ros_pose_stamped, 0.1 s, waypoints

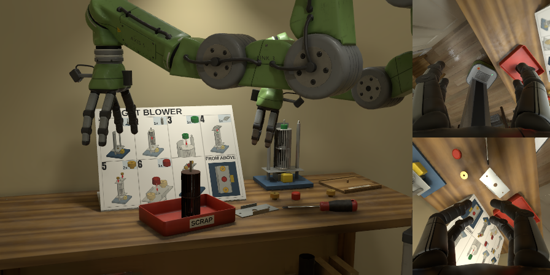R 483 -204 1040, 15 8 -99, -52 86 -1, 32, tips 18 -24 147, 18 24 146, -18 24 146, -18 -24 146. L 516 280 1113, 0 0 -100, 45 -89 0, 126, tips 18 74 147, 18 -74 147, -18 -74 147, -18 74 147. Base. Camera -372 916 1298, 68 -71 -18, -72 -69 0
right_pose: {position: {x: 0.4829, y: -0.2044, z: 1.0402}, orientation: {x: -0.267, y: 0.960, z: 0.019, w: 0.082}}
right_gripper: {position: 0.0321}
right_thumb: {thumb_x: 0.0183, thumb_y: -0.0239, thumb_z: 0.1467}
right_index: {index_x: 0.0184, index_y: 0.0242, index_z: 0.1462}
right_middle: {middle_x: -0.0184, middle_y: 0.0235, middle_z: 0.1463}
right_ring: {ring_x: -0.0184, ring_y: -0.0240, ring_z: 0.1464}
left_pose: {position: {x: 0.5160, y: 0.2802, z: 1.1130}, orientation: {x: 0.973, y: 0.229, z: -0.001, w: 0.001}}
left_gripper: {position: 0.1261}
left_thumb: {thumb_x: 0.0184, thumb_y: 0.0740, thumb_z: 0.1466}
left_index: {index_x: 0.0184, index_y: -0.0741, index_z: 0.1465}
left_middle: {middle_x: -0.0184, middle_y: -0.0741, middle_z: 0.1465}
left_ring: {ring_x: -0.0184, ring_y: 0.0741, ring_z: 0.1465}
base: {forward: 0.0000, left: 0.0000, turn_left: 0.000}

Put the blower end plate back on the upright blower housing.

right_pose: {position: {x: 0.4734, y: -0.1800, z: 1.0125}, orientation: {x: -0.382, y: 0.922, z: 0.022, w: 0.057}}
right_gripper: {position: 0.0328}
right_thumb: {thumb_x: 0.0183, thumb_y: -0.0253, thumb_z: 0.1463}
right_index: {index_x: 0.0184, index_y: 0.0241, index_z: 0.1462}
right_middle: {middle_x: -0.0184, middle_y: 0.0231, middle_z: 0.1466}
right_ring: {ring_x: -0.0184, ring_y: -0.0231, ring_z: 0.1467}
left_pose: {position: {x: 0.5161, y: 0.2796, z: 1.1131}, orientation: {x: 0.973, y: 0.229, z: -0.001, w: 0.001}}
base: {forward: 0.0004, left: 0.0002, turn_left: 0.000}
